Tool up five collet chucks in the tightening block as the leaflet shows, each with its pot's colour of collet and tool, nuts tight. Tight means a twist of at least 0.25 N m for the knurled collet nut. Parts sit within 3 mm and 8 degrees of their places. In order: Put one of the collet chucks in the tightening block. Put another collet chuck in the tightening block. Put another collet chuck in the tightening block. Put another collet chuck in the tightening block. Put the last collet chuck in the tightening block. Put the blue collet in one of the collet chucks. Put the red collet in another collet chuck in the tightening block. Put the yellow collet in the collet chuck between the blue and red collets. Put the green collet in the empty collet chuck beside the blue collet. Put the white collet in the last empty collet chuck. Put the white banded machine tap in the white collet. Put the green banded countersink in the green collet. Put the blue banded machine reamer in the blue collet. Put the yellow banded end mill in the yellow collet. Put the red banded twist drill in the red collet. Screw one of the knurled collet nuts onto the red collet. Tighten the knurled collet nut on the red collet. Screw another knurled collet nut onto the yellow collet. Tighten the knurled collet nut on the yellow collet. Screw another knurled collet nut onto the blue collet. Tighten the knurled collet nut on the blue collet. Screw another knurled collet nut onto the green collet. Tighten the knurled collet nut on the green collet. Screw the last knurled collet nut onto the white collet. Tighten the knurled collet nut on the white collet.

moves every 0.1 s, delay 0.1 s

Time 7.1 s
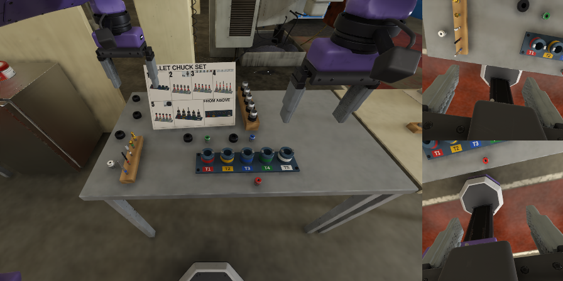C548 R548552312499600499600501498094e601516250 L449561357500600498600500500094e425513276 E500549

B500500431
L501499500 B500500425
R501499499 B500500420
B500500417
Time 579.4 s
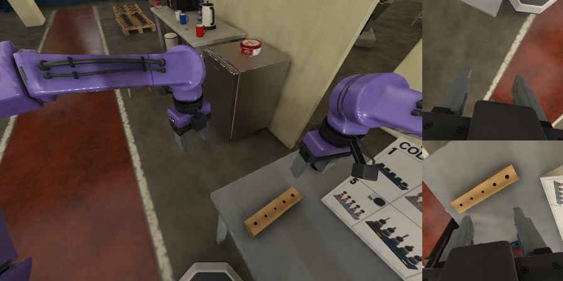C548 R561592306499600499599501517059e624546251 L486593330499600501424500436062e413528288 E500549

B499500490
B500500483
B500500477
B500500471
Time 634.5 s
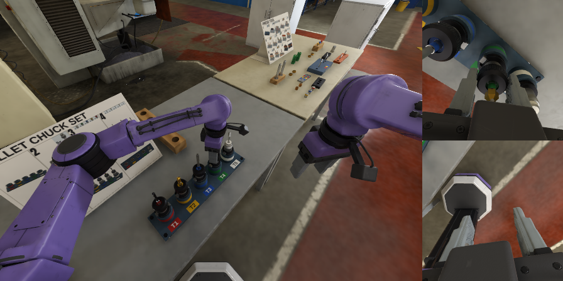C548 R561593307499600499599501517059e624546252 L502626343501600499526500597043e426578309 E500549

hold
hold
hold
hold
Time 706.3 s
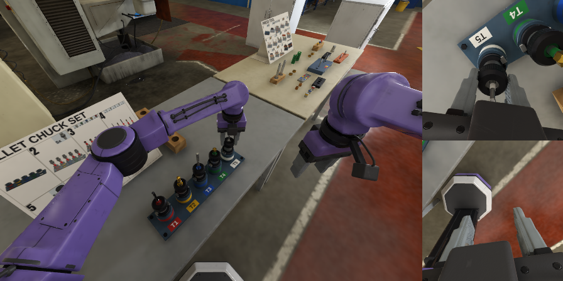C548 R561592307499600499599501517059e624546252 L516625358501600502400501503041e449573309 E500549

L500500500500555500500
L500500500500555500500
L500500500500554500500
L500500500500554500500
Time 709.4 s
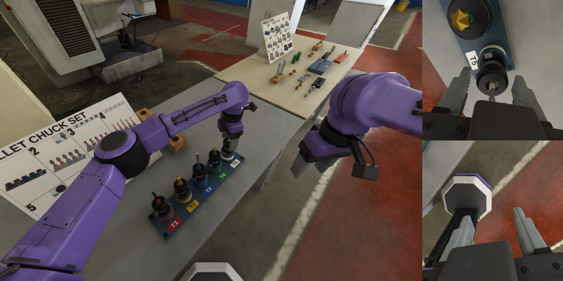C548 R561592307499600499599501517059e624546252 L516625358502600500463501593062e449575309 E500549

L499499500500457500500
L499499499500457500500
L500500499500457500500
L500500499500457500500
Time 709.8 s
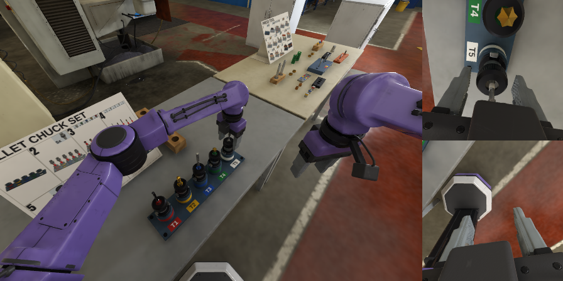C548 R561592307499600499599501517059e624546252 L516625358502600501426501567062e449572309 E500549

L500500500500457500500
L500500500500457500500
L500499500500457500500
L500500500500457500500
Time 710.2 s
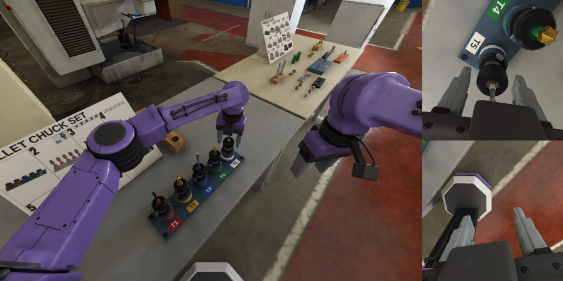C548 R561592307499600499599501517059e624546252 L516625357501600501404501527062e449568309 E500549

L500499500500457500500
L500500500500457500500
L500499500500457500500
L499500500500457500500
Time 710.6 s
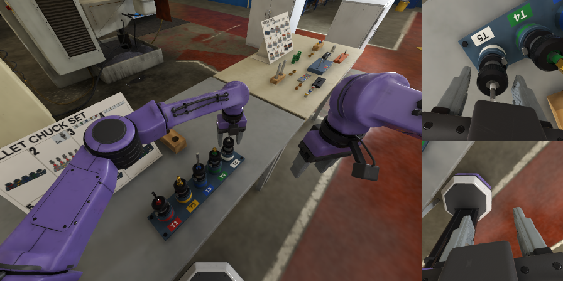C548 R561592307499600499599501517059e624546252 L517625357500600502402501481062e449565308 E500549

L499500500500457500500
L499500500500456500500
L500500500500456500500
L500500500500457500500
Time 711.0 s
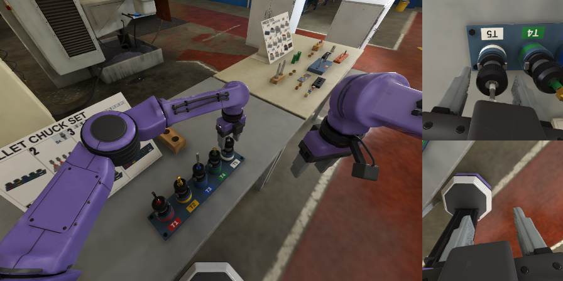C548 R561592307499600499599501517059e624546252 L517625358499600502421501438062e450561308 E500549

L500499500500457500500
L500499500500457500500
L500499500500457500500
L500500500500457500500
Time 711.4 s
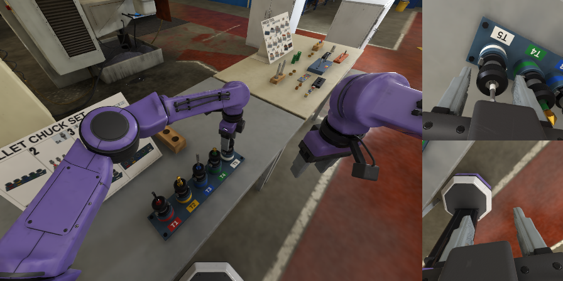C548 R561592307499600499599501517059e624546252 L517625358499600501457501410062e451558307 E500549

L500500500500457500500
L500500500500457500500
L499500500500461500500
L499499500500472500500
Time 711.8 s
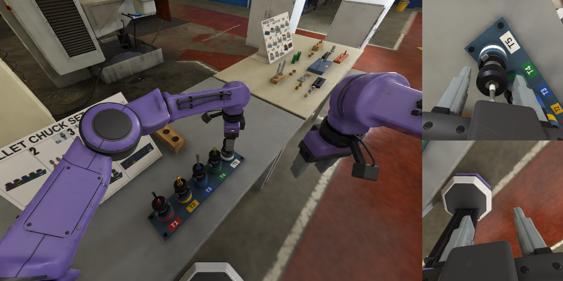C548 R561592307499600499599501517059e624546252 L517625358498600501502501400062e453555306 E500549

hold
hold
hold
hold
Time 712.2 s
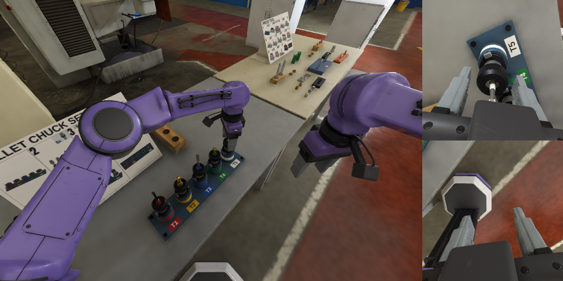C548 R561592307499600499599501517059e624546252 L517625358498600500521501402062e454553305 E500549

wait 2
L500500499500500500496
hold
L500500499500500500496
L500500500
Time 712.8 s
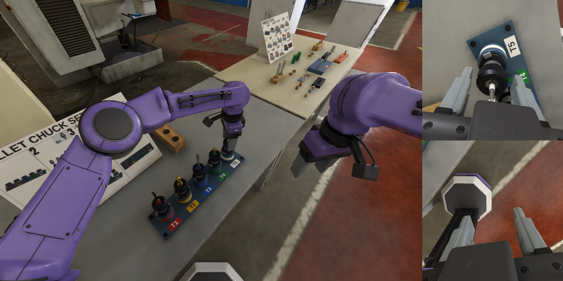C548 R561592307499600499599501517059e624546252 L517625358498600500521501402058e454553305 E500549

L500500500500500500496
hold
L500500500500500500496
hold
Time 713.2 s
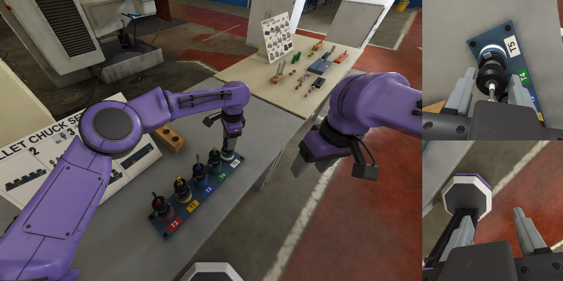C548 R561592307499600499599501517059e624546252 L517625358498600500521501402050e454553305 E500549

L500500500500500500496
hold
L500500500500500500496
hold
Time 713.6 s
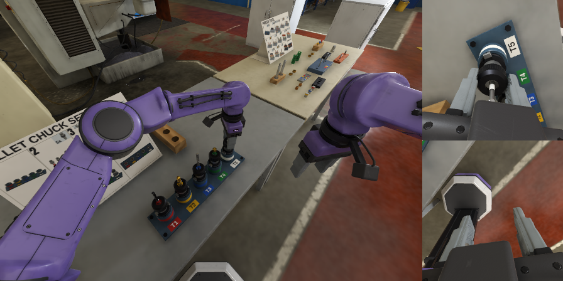C548 R561592307499600499599501517059e624546252 L517625358498600500521501402042e454553305 E500549

hold
hold
L500500500500500500496
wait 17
L500500500500505500500
L500500500500520500500
L500500500500536500500
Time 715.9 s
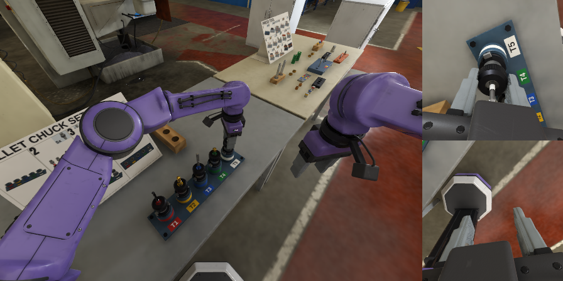C548 R561592307499600499599501517059e624546252 L517625358498600500521500402041e454553305 E500549

L500500500500548500500
L500500500500553500500
L500500500500555500500
L499500500500555500500
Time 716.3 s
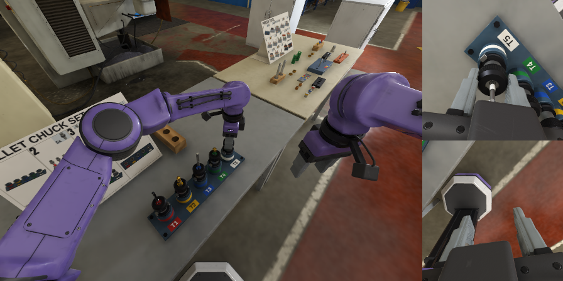C548 R561592307499600499599501517059e624546252 L517625358498600501478500402041e453555306 E500549

L499500500500556500500
L499500500500556500500
L500500500500556500500
L500500500500556500500
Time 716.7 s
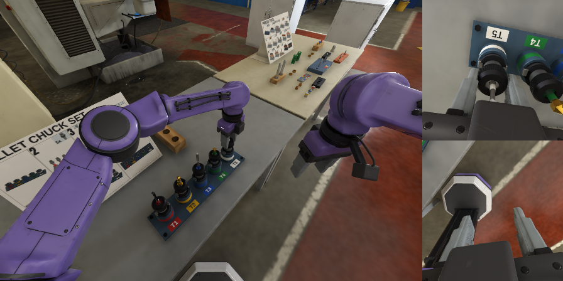C548 R561592307499600499599501517059e624546252 L517625358499600502432500426041e451557307 E500549

L500500500500556500500
L500500500500556500500
L500500500500556500500
L500500500500556500500
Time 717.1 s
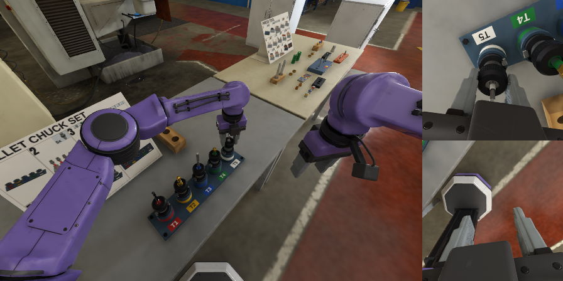C548 R561592307499600499599501517059e624546252 L517625357500600502403500478041e451560307 E500549

L500500500500556500500
L500500500500556500500
L500500500500555500500
L500500500500555500500
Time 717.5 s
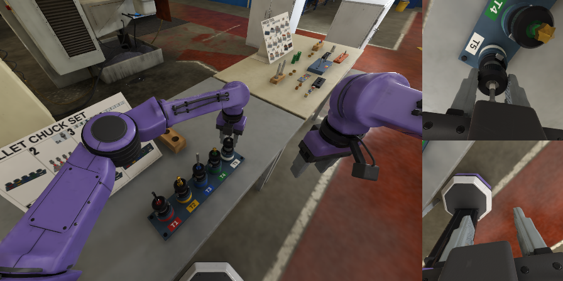C548 R561592307499600499599501517059e624546252 L516625358501600502407500537041e450562308 E500549

L499500500500555500500
L499500500500556500500
L499500500500551500500
L499500500500536500500
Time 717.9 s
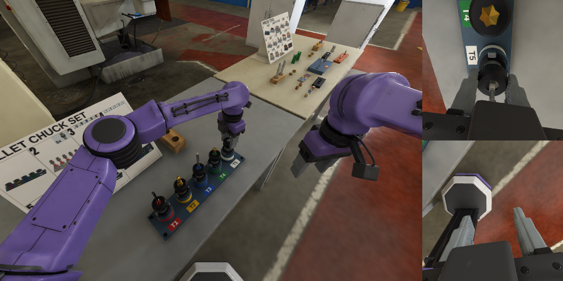C548 R561592307499600499599501517059e624546252 L516625358502600501449500586041e449565308 E500549

L500500500500520500500
hold
hold
hold
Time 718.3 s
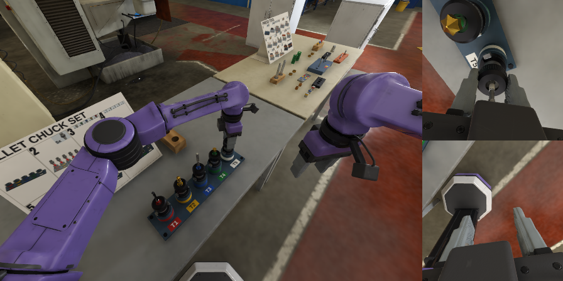C548 R561592307499600499599501517059e624546252 L516625358502600500478500598041e449566309 E500549

hold
L500500500500500500521
hold
hold
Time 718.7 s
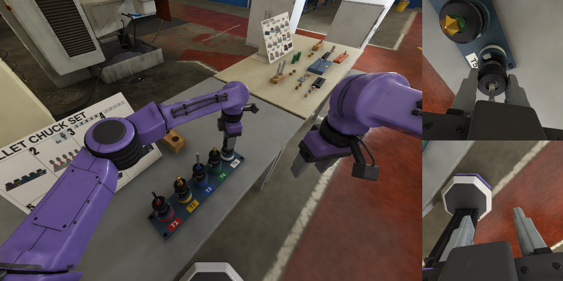C548 R561592307499600499599501517059e624546252 L516625358502600500479500598055e449566309 E500549

hold
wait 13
L500500500500496500500
L500500500500485500500
L500500500500472500500
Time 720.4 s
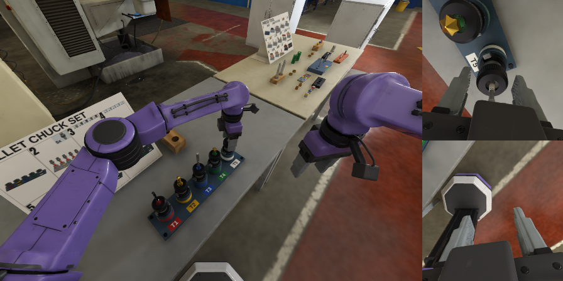C548 R561592307499600499599501517059e624546252 L516625358502600500478501598062e449566309 E500549

L499500500500463500500
L499499500500458500500
L499500499500457500500
L500499500500457500500
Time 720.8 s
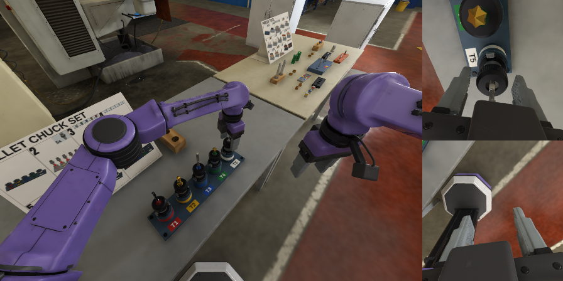C548 R561592307499600499599501517059e624546252 L516625358502600500453501588062e449564308 E500549

L500500500500457500500
L500499500500457500500
L500500500500457500500
L500500500500457500500
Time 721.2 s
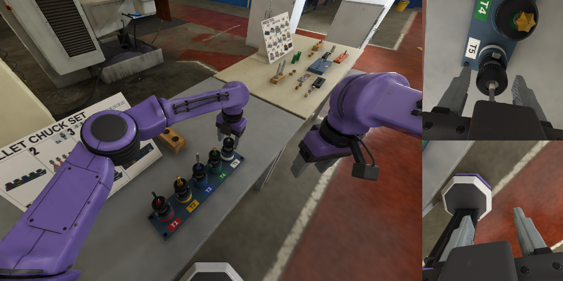C548 R561592307499600499599501517059e624546252 L516625358501600501415501553062e450560307 E500549

L500500500500457500500
L500499500500457500500
L500499500500457500500
L500500500500457500500
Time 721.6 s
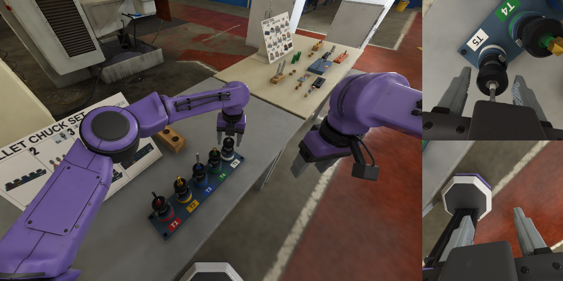C548 R561592307499600499599501517059e624546252 L516625358501600502400501509062e452557306 E500549

L500500500500457500500
L500500500500457501500
L500499500500456500500
L500500499500457500500
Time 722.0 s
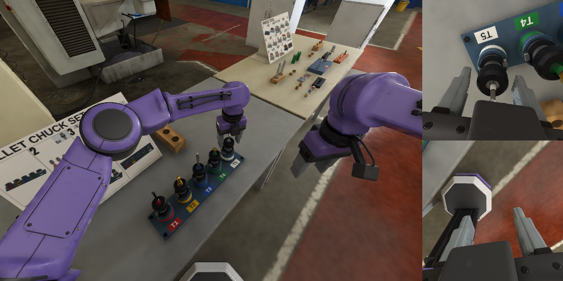C548 R561592307499600499599501517059e624546252 L517625358500600502405501469062e453554305 E500549

L500500499501457500500
L499500499500457500500
L499500500500457500500
L499499500500457500500
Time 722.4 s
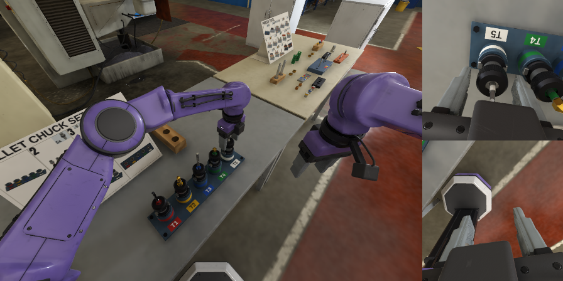C548 R561592307499600499599501517059e624546252 L517625357499600502433501426062e455551304 E500549

L500500500500457500500
L500499500500457500500
L500500500500457500500
L500500500500457500500
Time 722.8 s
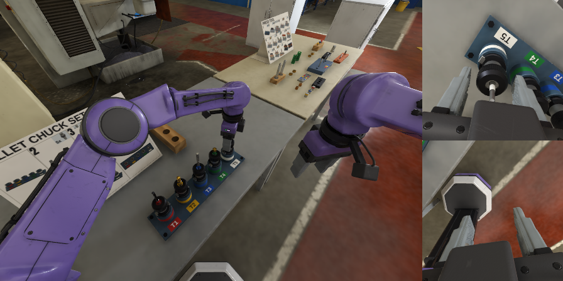C548 R561592307499600499599501517059e624546252 L517625358498600501474501404062e457549302 E500549

L500500500500500500500
hold
hold
hold
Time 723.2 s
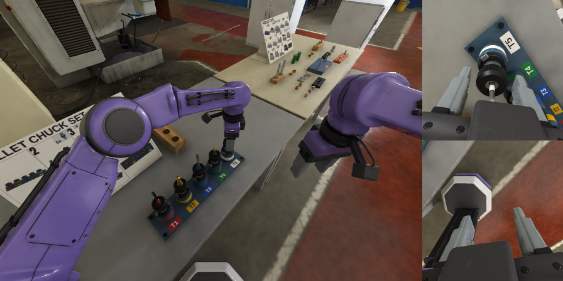C548 R561592307499600499599501517059e624546252 L517625358498600501492501400062e459548302 E500549

hold
L500500500500500500500
hold
hold
hold
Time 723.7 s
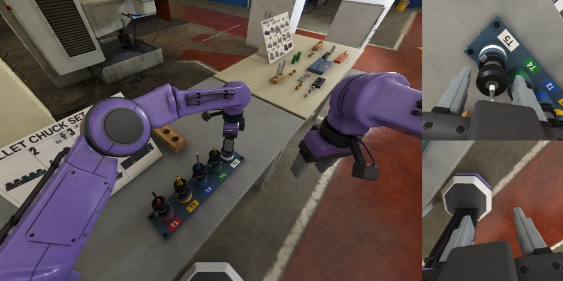C548 R561592307499600499599501517059e624546252 L517625358498600501485501401062e458548302 E500549

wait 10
L500500500500495500500
L500500500500487500500
L500500500500478500500
L500500500500478500500
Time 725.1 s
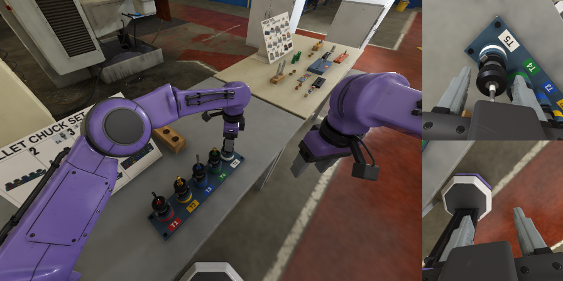C548 R561592307499600499599501517059e624546252 L517625358498600501490500401062e459548302 E500549

L499500500500484500500
hold
hold
L500500499
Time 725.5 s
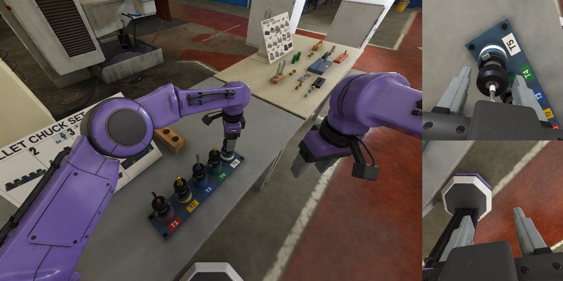C548 R561592307499600499599501517059e624546252 L517625358498600500509501400062e460547301 E500549

hold
hold
hold
hold
L500499500500500500496
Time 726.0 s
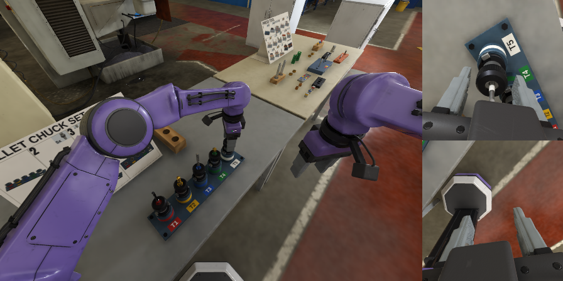C548 R561592307499600499599501517059e624546252 L517625358498600500510501400062e460547301 E500549

hold
L500499500500500500496
hold
L500500500500500500496
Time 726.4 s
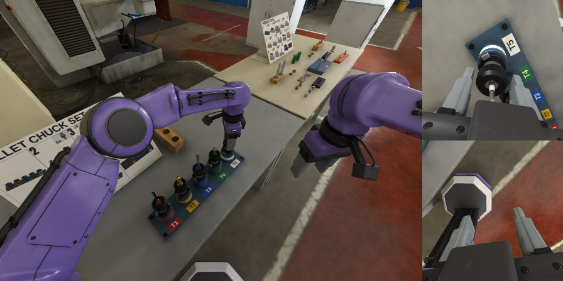C548 R561592307499600499599501517059e624546252 L517625358498600500510501400054e460547301 E500549

hold
L499500500500500500496
hold
L499500500500500500496
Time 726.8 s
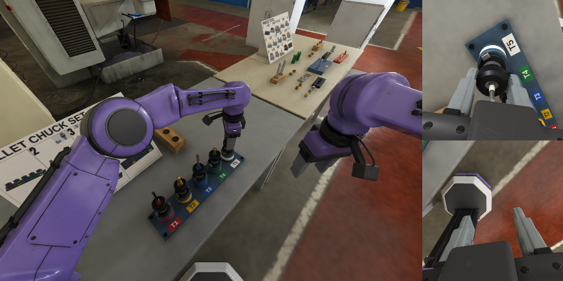C548 R561592307499600499599501517059e624546252 L517625358498600500510501400045e460547301 E500549

hold
L500500500500500500496
hold
hold
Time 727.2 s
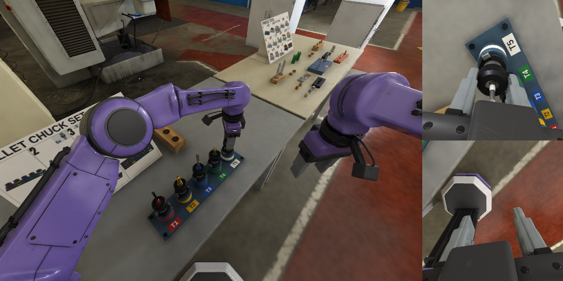C548 R561592307499600499599501517059e624546252 L517625358498600500510501400042e460547301 E500549

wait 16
L500500500500509500500
L500500500500525500500
L500500500500540500500
L500500500500550500500
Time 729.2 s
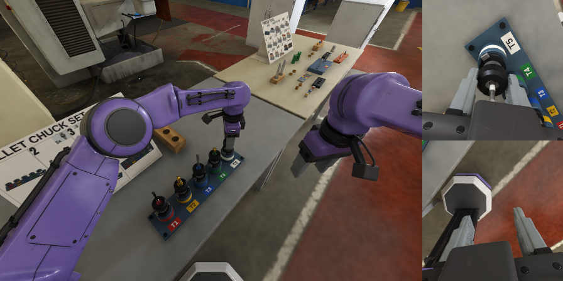C548 R561592307499600499599501517059e624546252 L517625358498600501497501400042e460547301 E500549

L500500500500554500500
L500500500500555500500
L500500500500556500500
L500500500500556500500
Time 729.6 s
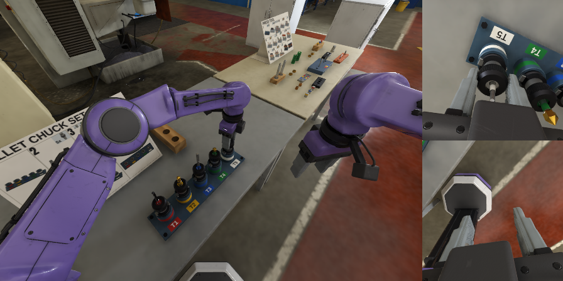C548 R561592307499600499599501517059e624546252 L517625358498600502443501418042e457549303 E500549

L500500500500556500500
L500500500499556500500
L500500500499556500500
L500500500499556500500
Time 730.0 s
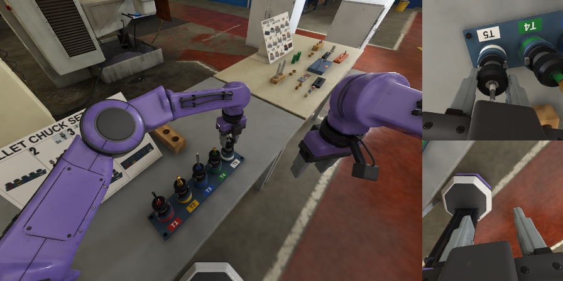C548 R561592307499600499599501517059e624546252 L517625357500600502407500464042e455552304 E500549

L500500499500555500500
L500500500500555500500
L500500500500556500500
L500500500500556500500
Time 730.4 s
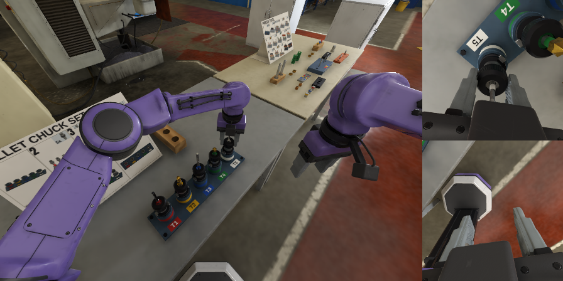C548 R561592307499600499599501517059e624546252 L516625357501600502403500522042e453554305 E500549

L500500500500556500500
L500500500500556500500
L500500500500552500500
L500500500500546500500
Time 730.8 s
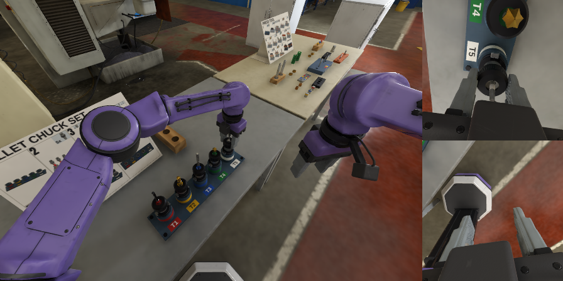C548 R561592307499600499599501517059e624546252 L516625358501600501432500574042e452557306 E500549

L500500500500540500500
L500500499500536500500
L501501498500535500500
L500500499500528500500
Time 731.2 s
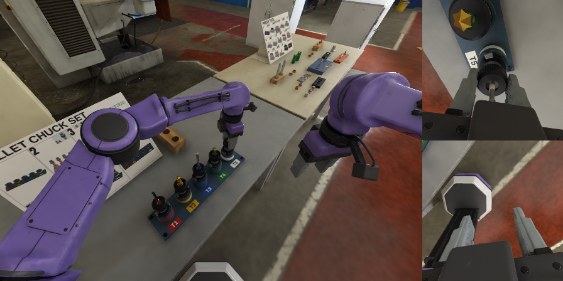C548 R561592307499600499599501517059e624546252 L516625358502600500466500594042e451559307 E500549

hold
L499500500499508499500
hold
hold
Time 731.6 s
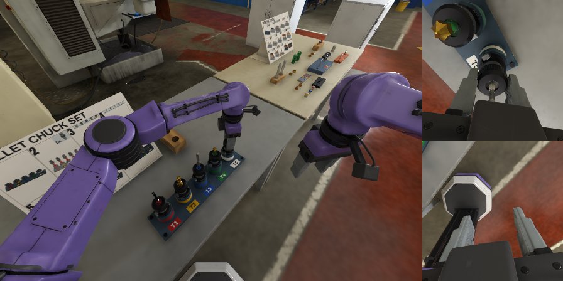C548 R561592307499600499599501517059e624546252 L516625358502600500490500599042e449565308 E500549

hold
L500500500500500500520
hold
hold
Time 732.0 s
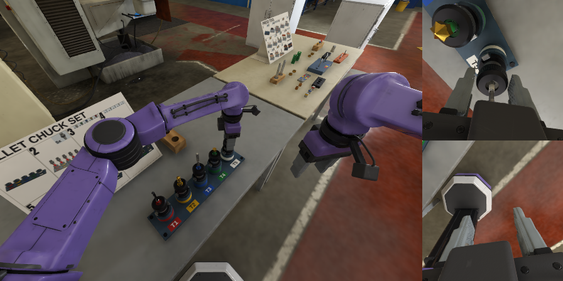C548 R561592307499600499599501517059e624546252 L516625358502600500490500600050e449566309 E500549

hold
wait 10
L499500500500497500500
L499500500500486500500
L499500500500473500500
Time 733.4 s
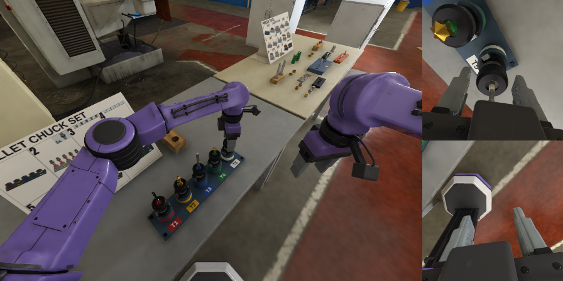C548 R561592307499600499599501517059e624546252 L516625358502600500490500599062e449566309 E500549

L500500500500463500500
L500499500500459500500
L500500500500457500500
L500499500500457500500
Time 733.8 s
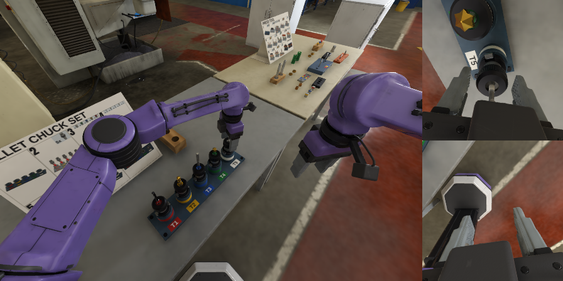C548 R561592307499600499599501517059e624546252 L516625358502600500459501591062e449564308 E500549

L500500500500457500500
L500499500500457500500
L500500500500457500500
L500500500500457500500
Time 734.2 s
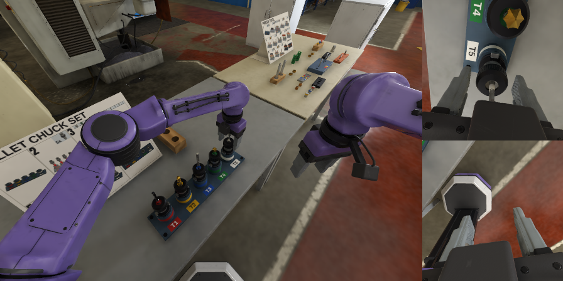C548 R561592307499600499599501517059e624546252 L516625358502600501426500567062e450561307 E500549

L500500500500457500500
L500500500501457500500
L500499500501457500500
L500500499500457500500
